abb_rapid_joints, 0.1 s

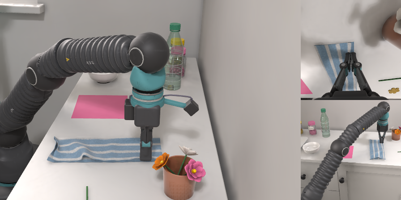R joints 38 38 37 0 105 -41, 569 -403 17, 0 0 -100, 5 -100 0, 0. Torso joints 150. Camera 595 -1049 460, -3 90 -43, 100 5 3
MoveAbsJ [38.3,38.2,36.8,0.0,105.2,-41.3], vmax, fine, tool0;
g_MoveTo 0.1;
Set_torso [149.5];

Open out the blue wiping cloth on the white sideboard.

MoveAbsJ [38.2,37.6,37.7,0.0,104.8,-41.2], vmax, fine, tool0;
g_MoveTo 0.0;
